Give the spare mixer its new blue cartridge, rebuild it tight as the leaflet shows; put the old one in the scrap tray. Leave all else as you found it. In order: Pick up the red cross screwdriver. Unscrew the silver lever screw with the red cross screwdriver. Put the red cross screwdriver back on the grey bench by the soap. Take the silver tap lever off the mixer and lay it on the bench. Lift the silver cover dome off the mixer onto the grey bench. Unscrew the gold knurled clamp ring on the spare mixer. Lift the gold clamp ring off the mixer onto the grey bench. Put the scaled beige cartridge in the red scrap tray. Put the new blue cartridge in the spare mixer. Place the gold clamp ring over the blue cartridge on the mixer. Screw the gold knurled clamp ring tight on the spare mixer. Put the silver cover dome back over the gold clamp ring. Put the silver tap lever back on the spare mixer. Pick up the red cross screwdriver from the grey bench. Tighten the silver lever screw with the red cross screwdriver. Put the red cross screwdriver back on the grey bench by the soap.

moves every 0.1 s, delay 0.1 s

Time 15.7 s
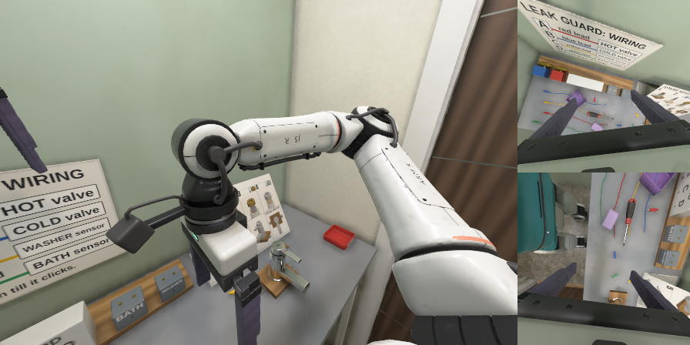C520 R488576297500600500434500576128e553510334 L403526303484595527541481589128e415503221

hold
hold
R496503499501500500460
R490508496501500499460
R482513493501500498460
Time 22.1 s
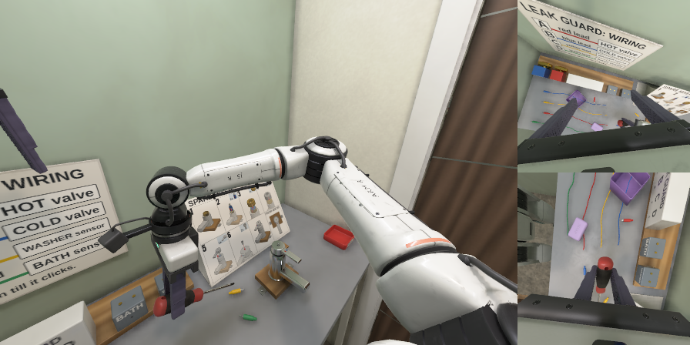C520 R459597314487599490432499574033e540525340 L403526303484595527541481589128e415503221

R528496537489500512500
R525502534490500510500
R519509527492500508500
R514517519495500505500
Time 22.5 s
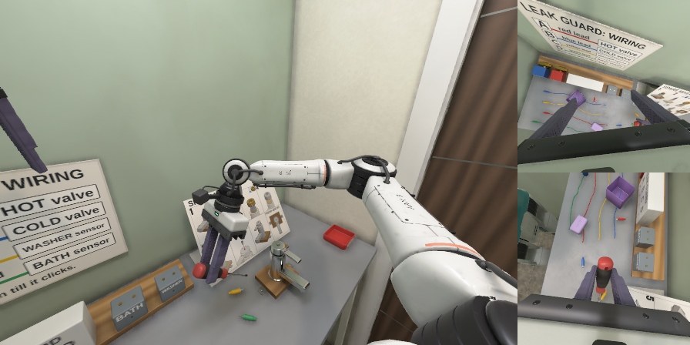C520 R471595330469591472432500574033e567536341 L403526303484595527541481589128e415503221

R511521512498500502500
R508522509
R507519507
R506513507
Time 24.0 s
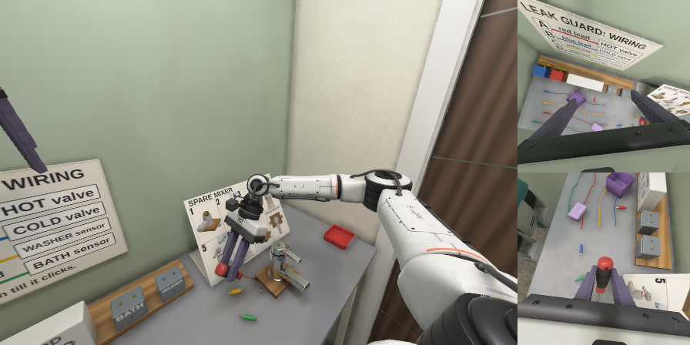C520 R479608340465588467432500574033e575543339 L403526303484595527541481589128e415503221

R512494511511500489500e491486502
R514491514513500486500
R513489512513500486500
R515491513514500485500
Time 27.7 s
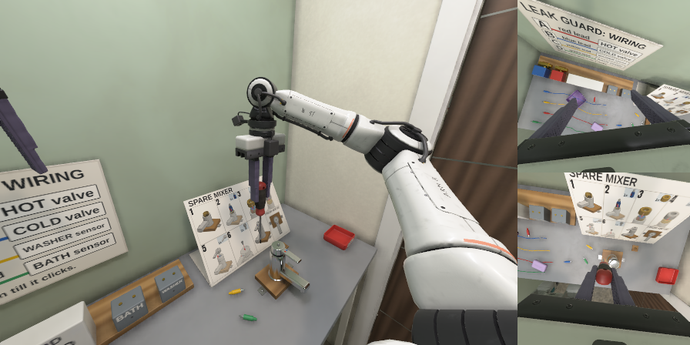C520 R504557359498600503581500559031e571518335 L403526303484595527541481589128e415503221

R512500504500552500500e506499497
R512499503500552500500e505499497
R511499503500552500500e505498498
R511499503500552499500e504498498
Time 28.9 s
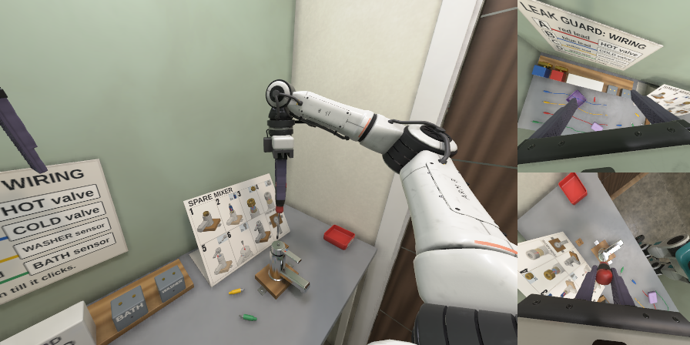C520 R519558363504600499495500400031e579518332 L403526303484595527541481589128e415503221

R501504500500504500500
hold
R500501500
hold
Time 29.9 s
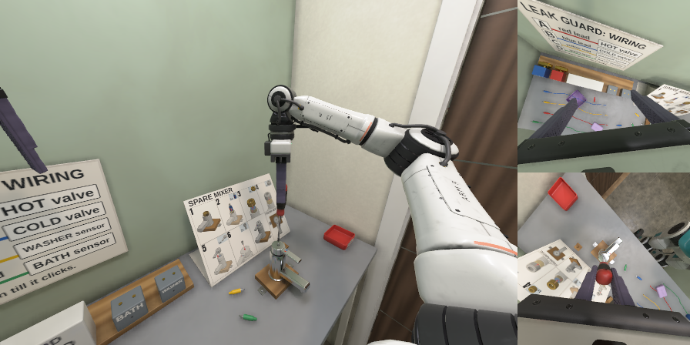C520 R519561363503600499483500401031e580520332 L403526303484595527541481589128e415503221

R499505500
R500505500500498500500
R500504500500494500500
R500503500501489500500
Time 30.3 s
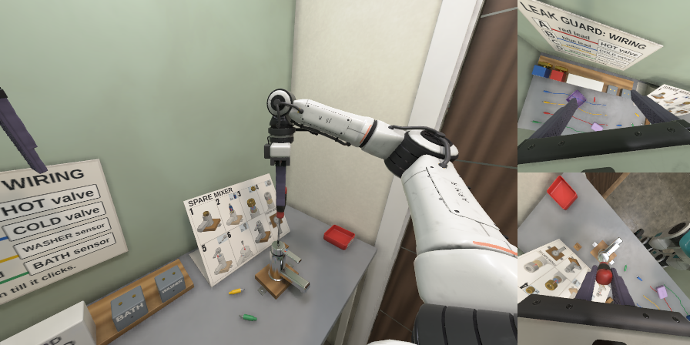C520 R519563363504600499486499401031e580520332 L403526303484595527541481589128e415503221

R499503501501481500500
R500503502500472500500
R500503502500463500500
R500503502500455501500e503503499
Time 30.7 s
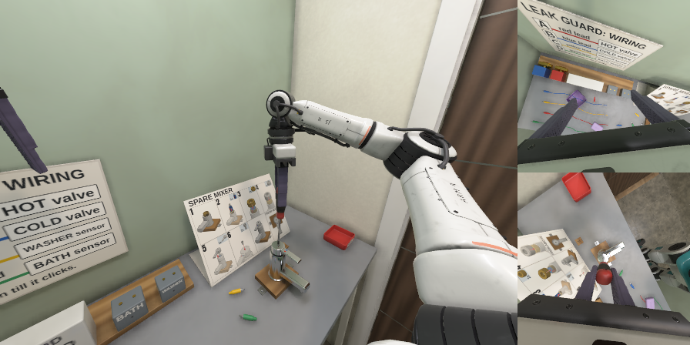C520 R519563363504600500520499402031e580521333 L403526303484595527541481589128e415503221

R500503501501450501500e504502499
R500503501501448500500
R499502501500448500500
R500502501500448500500
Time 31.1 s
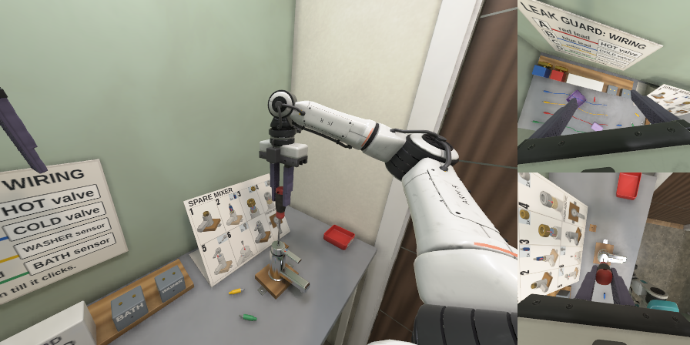C520 R519563363503600503577500436031e581522332 L403526303484595527541481589128e415503221

R500502500500448500500
R500502500500448500500e504503499
R500502500500447500500e503502499
R500502500500447500500e502503500
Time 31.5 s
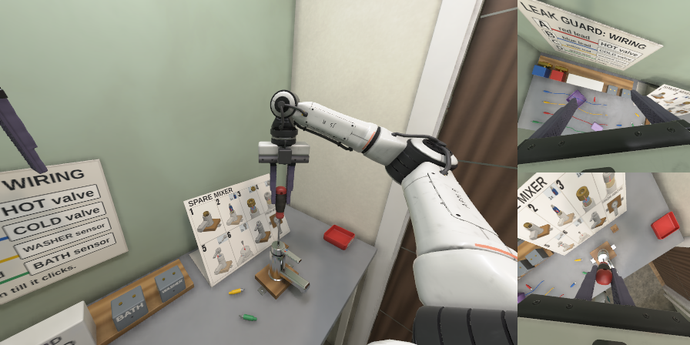C520 R518563363500600504600500510031e582524332 L403526303484595527541481589128e415503221

R500502501500448500500e501503500
R500502501500448500500
R500502500500448499500
R500502500500448499500
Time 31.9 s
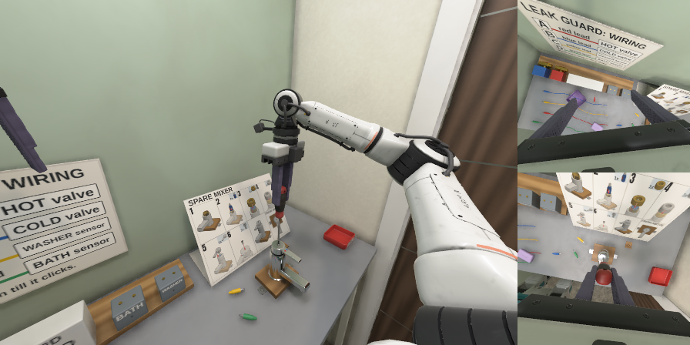C520 R518562363497600503562500579031e583525332 L403526303484595527541481589128e416503221

R501502500500448500500
R501502500500448500500e500500500
R501502500500447499500e499498500
R501501500501447499500e497499502
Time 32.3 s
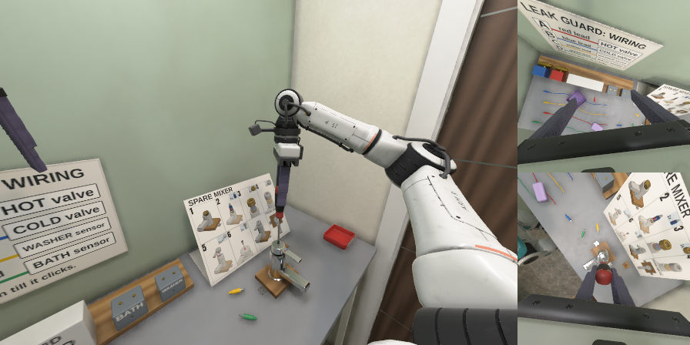C520 R518562363495600499487500599031e583526333 L403526303484595527541481589128e416503221

R501501500501448499500e497501502
R501501500501448499500e496500502
R501501501501448499500e496499502
R501501501501448499500e496499502
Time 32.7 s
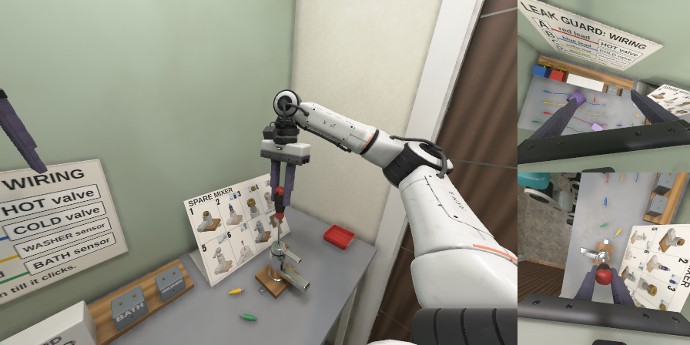C520 R518563362497600497413499550031e581526334 L403526303484595527541481589128e415503221

R501501501501448499500e496500501
R501501502501449499500e497500501
R501501502501454500500e498500501
R501501501501461500500
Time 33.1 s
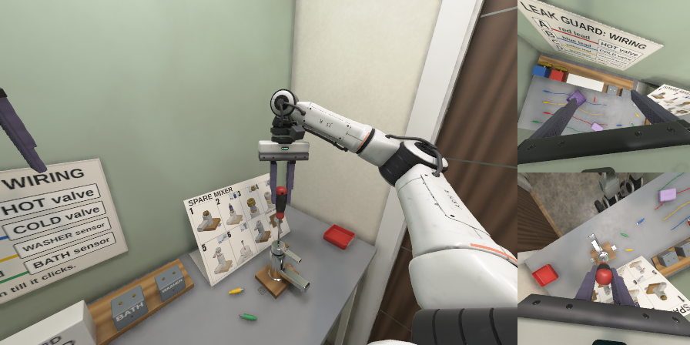C520 R519562362500600496402499483031e580526334 L403526303484595527541481589128e416503221

R500501501501472500500
R500501501501482499500
R500501501501491499500
hold
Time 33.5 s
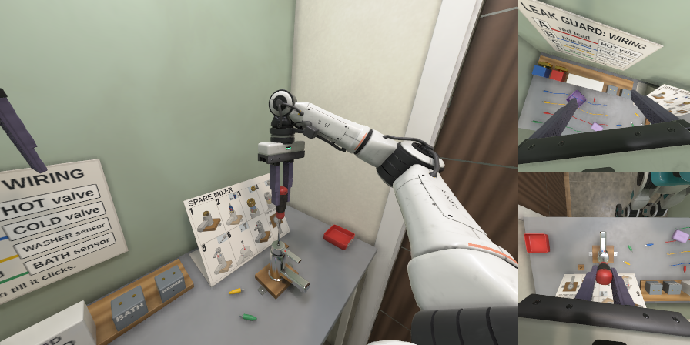C520 R519562362502600496419499441031e579526335 L403526303484595527541481589128e416503221

hold
hold
R500499501501501500500
R500497501501504500500
R500495501501508500500
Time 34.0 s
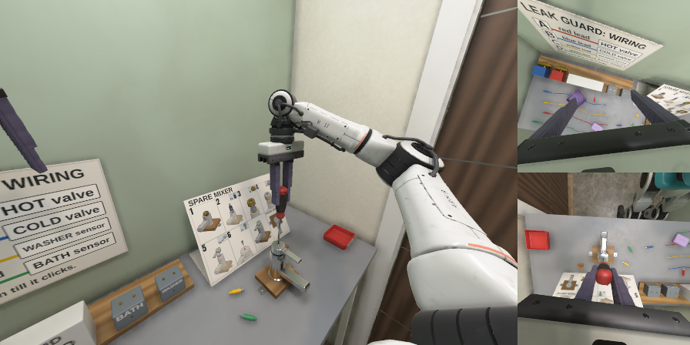C520 R519562362502600496420499440031e579526335 L403526303484595527541481589128e416503221

R500495500501517500500e500494498
R500496499500527500500
R500497500500537500500
R500499500500544500500
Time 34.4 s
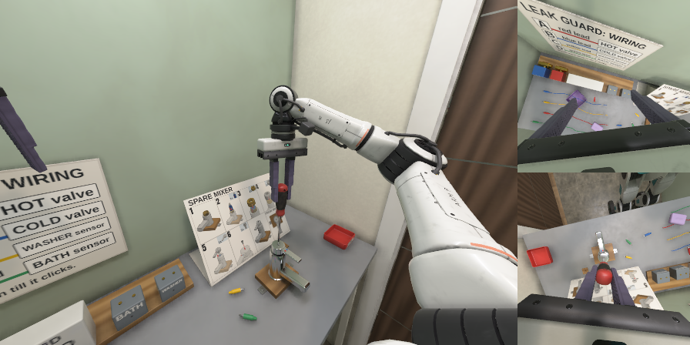C520 R519560362500600496403500478031e579524334 L403526303484595527541481589128e416503221

R499500500500547500500
R499500500500548500500e503498498
R499500500500548500500e504497498
R499500500500547501500e504499498
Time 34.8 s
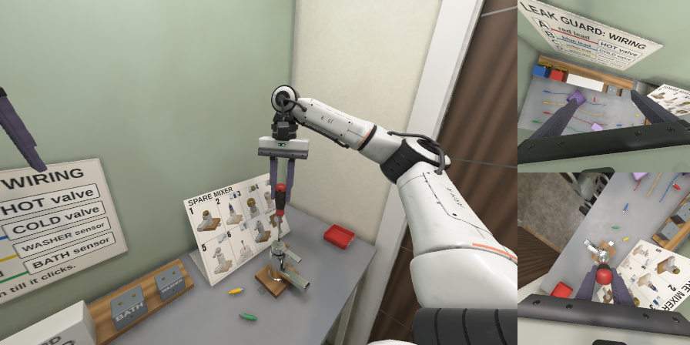C520 R518560362498600497409500541031e580524333 L403526303484595527541482589128e416503221

R500500500500543501500
R500500500500537500500
R500499500499526500500
R500500500500516500500
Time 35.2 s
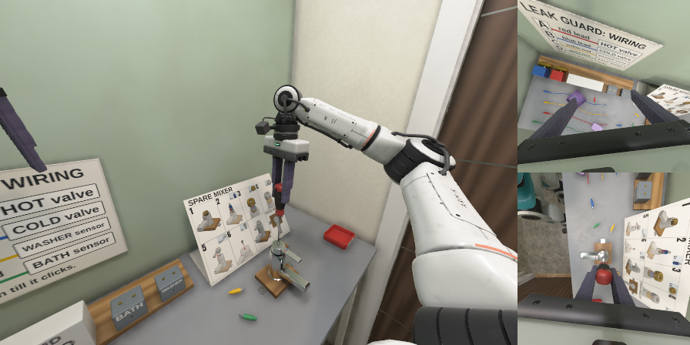C520 R518560362496600498451500587031e581524333 L403526303484595527541481589128e416503221

R500500501500508500500
hold
hold
hold
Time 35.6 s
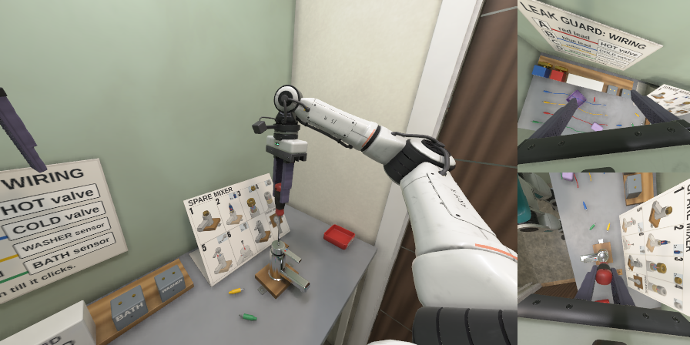C520 R518560363496600498458500591031e581525333 L403526303484595527541481589128e416503221

R500500499
R499501499
R499503499
R499504499500499500500
R500504499500496500500
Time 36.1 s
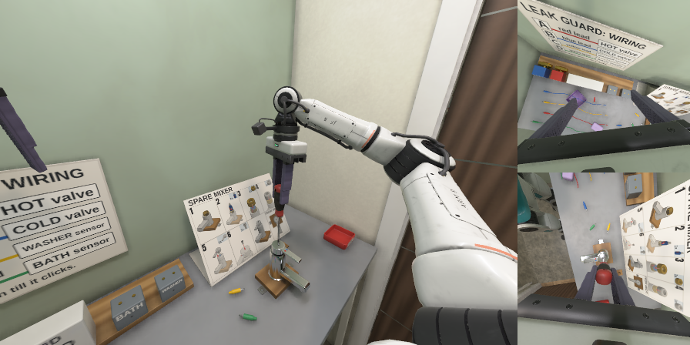C520 R518561362496600499457500590031e582525333 L403526303484595527541481589128e416503221

R500503499500493500500
R500502500500486500500
R500501500500478500500
R500501500500469500500e499498500
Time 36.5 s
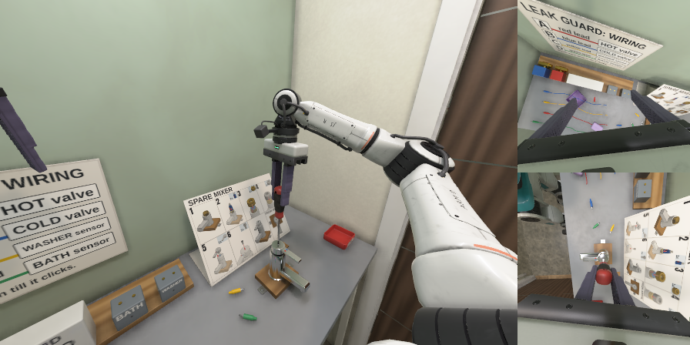C520 R518562362497600498438500579031e582526333 L403526303484595527541481589128e416503221

R500501500500461500500e499498500
R500501500500454500500e497500501
R500501500500450500500e497501502
R500501501500448500500e497500502
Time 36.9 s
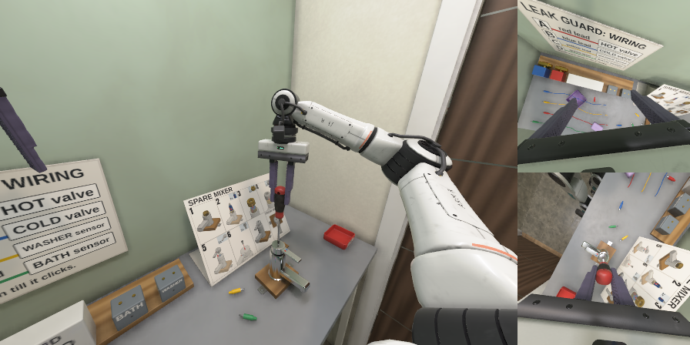C520 R518562362498600496405500532031e581525333 L403526303484595527541481589128e416503221

R501501501500449500500e497500501
R501501501500454500500e498501501
R500501501500461500500e499501501
R500501500500472500500
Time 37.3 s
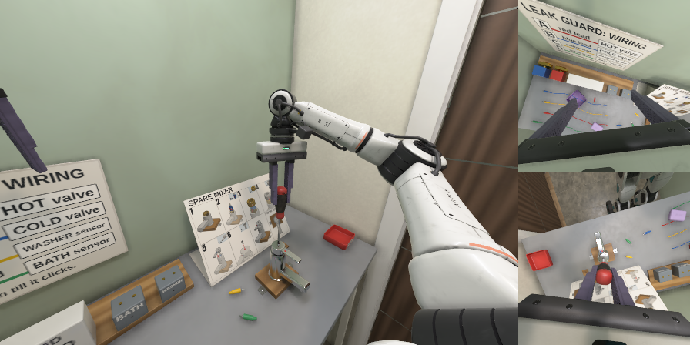C520 R519563362501600496408500460031e579525334 L403526303484595527541481589128e416503221

R500501500500482500500
R500501500500491500500
hold
hold
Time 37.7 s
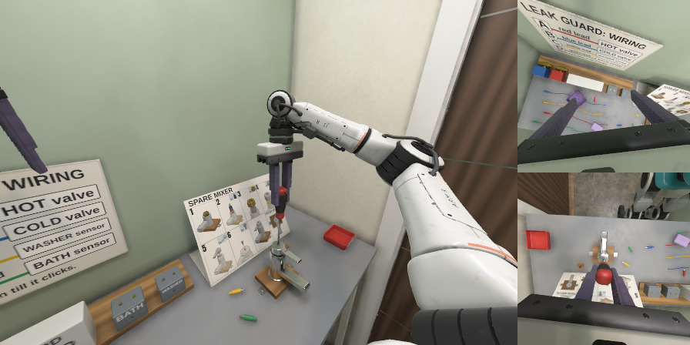C520 R519563362503600496420500439031e579526335 L403526303484595527541481589128e415503221

R500500500
R500499500500502501500
R500497500500506501500
R499495500500513500500
R499495499501524500500
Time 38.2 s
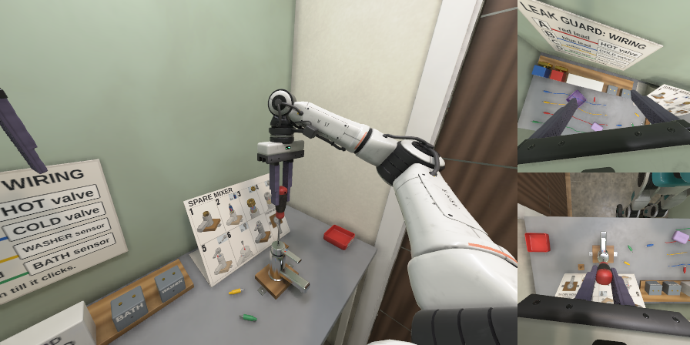C520 R519562362502600496416499445031e579526334 L403526303484595527541481589128e415503221

R500497499500535500500
R500499500500544500500e503498498
R499500501500550500500e503497497
R499499500500552500500e504499498
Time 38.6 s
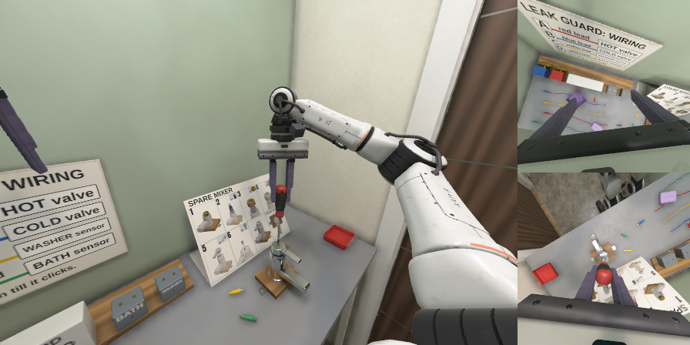C520 R518561362500600496400500500031e579525334 L403526303484595527541481589128e415503221

R499500500500553500500e504500498
R500500500500553500500e504500498
R500500500500553501500e504500498
R499500501500553501500
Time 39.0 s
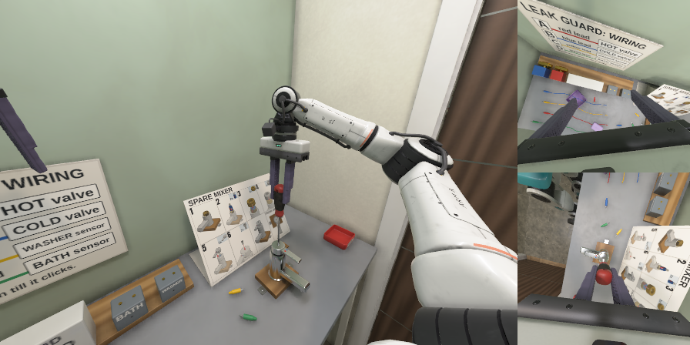C520 R518561362497600497431500573031e581524333 L403526303484595527541481589128e416503221

R499500501500553500500
R500499500500553500500
R500499500500553500500
R501500501500553500500e502496498
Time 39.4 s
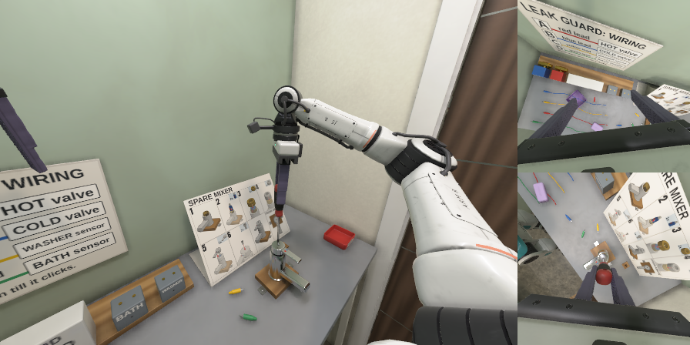C520 R517561362496600501506499600031e582525333 L403526303484595527541481589128e416503221

R501500501500553500500e502495498
R500499500500553500500e500496498
R500500500500553500500e499497499
R501500501500553500500e499497499
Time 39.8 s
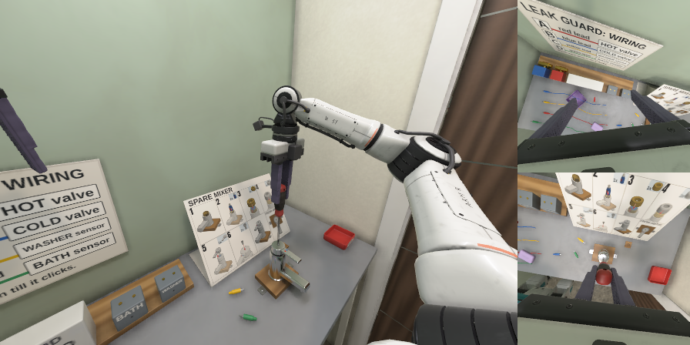C520 R518561363498600504583500555031e582523332 L403526303484595527541482589128e416503221

R501499500500553500500e498495499
R500499500500553500500e498495500
R500500500500553500500e497495500
R501500500500553500500e497496499
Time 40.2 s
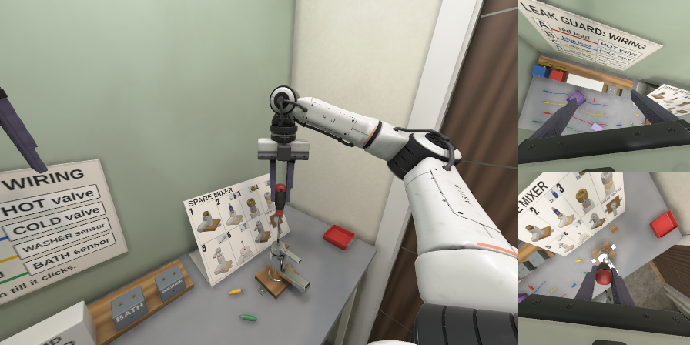C520 R518561363501600504599500487031e582522332 L403526303484595527541481589128e415503221

R501500499500552500500e497496499
R500499499500547500500e497495500
R500500499500541500500e498496500
R500501500500530500500
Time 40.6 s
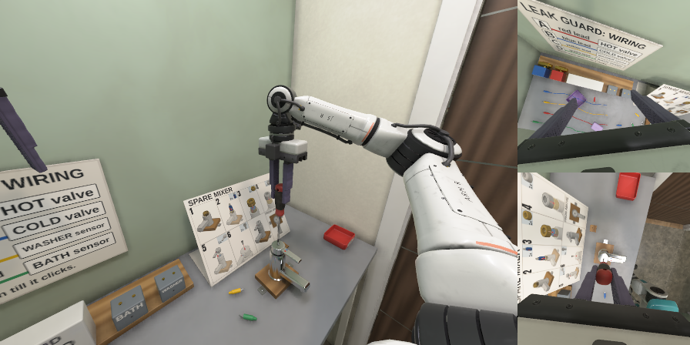C520 R519561363503600503564500423031e580519331 L403526303484595527541481589128e416503221

R500502500500518500500
R500503500500508500500
R500504500500500500500
R501504500500494500500
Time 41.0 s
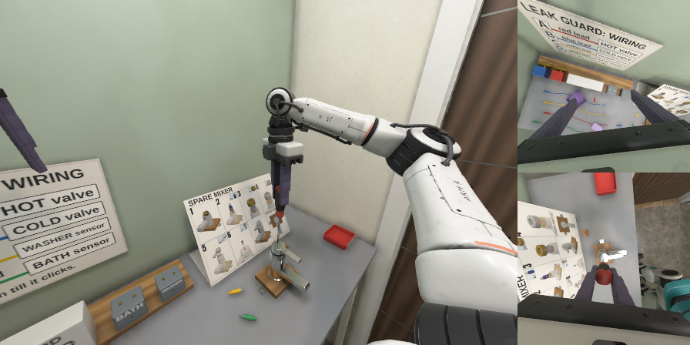C520 R519562363504600502544500410031e580519332 L403526303484595527541481589128e416503221

R501505500500488500500
R501505501499479500500
R500505501499470499500
R500505501500460499500
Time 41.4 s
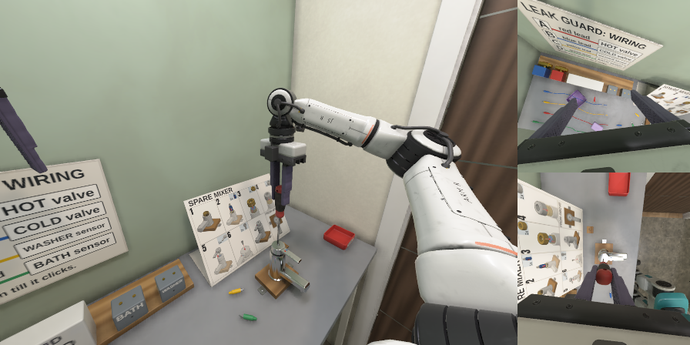C520 R519562363503600503569500428031e581520332 L403526303484595527541481589128e415503221

R501505500500453500500e504505500
R501505501500449500500e505504499
R500505501500447499500e504505500
R500505502500446499500e503506501
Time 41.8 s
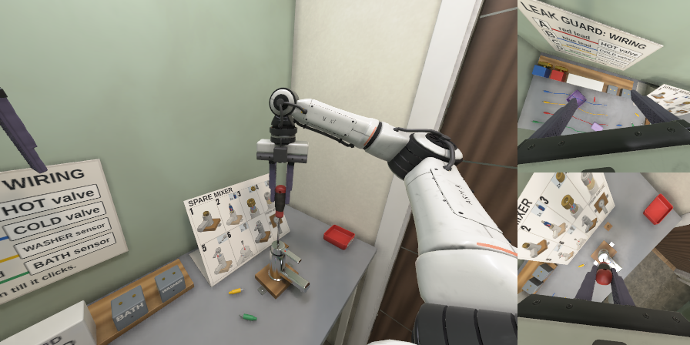C520 R518562363501600504599500484031e582521332 L403526303484595527541481589128e415503221

R500505502500446500500e503506500
R500506502500446500500e503506500
R500506501500446500500e503506501
R500505501500446500500e503506501
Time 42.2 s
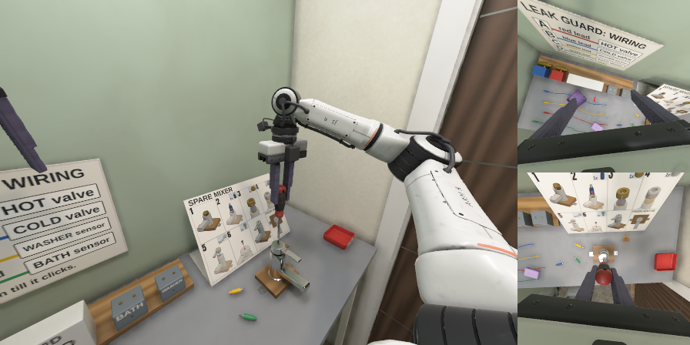C520 R518562363498600503572500569031e582523332 L403526303484595527541481589128e415503222

R500505501500446500500e502506501
R500505501500446501500e502505501
R500505501500446501500e501504500
R499505501500446501500e500503501
